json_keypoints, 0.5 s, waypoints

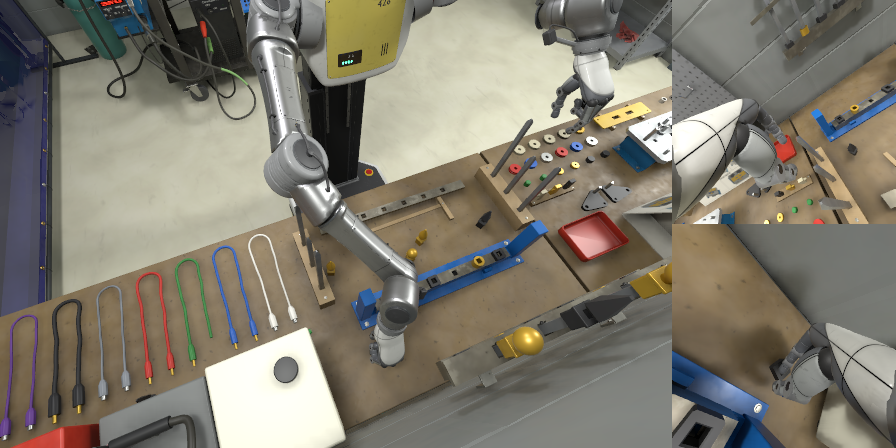R 792 -247 829, -34 -24 -91, 94 -9 -32, 5, tips 16 35 134, 17 66 136, 7 47 80, -11 44 71. L 540 331 1147, 0 0 -100, -100 0 0, 22, tips 14 -24 134, 16 -78 135, 7 -47 80, -11 -44 71. Base. Camera 879 -390 1727, -44 18 -88, 38 92 0
{"right": {"points": [832.9, -217.7, 937.8, 780.7, -245.7, 832.7, 804.1, -248.0, 824.7], "thumb": [16.1, 35.5, 134.2], "index": [16.6, 65.6, 136.1], "middle": [6.7, 47.3, 80.0], "ring": [-10.9, 43.6, 71.1]}, "left": {"points": [539.5, 331.6, 1267.0, 518.7, 331.3, 1147.0, 560.4, 331.1, 1147.0], "thumb": [14.3, -24.3, 133.6], "index": [16.2, -77.5, 135.5], "middle": [6.7, -46.8, 79.7], "ring": [-11.0, -43.7, 71.0]}, "base": [0.0, 0.0, 0.000]}

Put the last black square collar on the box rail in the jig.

{"right": {"points": [830.4, -210.8, 935.5, 777.2, -238.4, 830.8, 801.6, -240.7, 822.2], "thumb": [15.6, 35.5, 134.2], "index": [15.8, 67.7, 136.6], "middle": [6.3, 46.9, 79.6], "ring": [-10.4, 43.5, 71.2]}, "left": {"points": [539.9, 331.7, 1266.8, 519.4, 331.3, 1146.8, 560.6, 331.2, 1146.9], "thumb": [14.6, -24.5, 133.7], "index": [16.0, -77.2, 135.5], "middle": [7.1, -46.9, 80.1], "ring": [-11.0, -43.3, 70.4]}, "base": [0.0, -0.1, 0.000]}
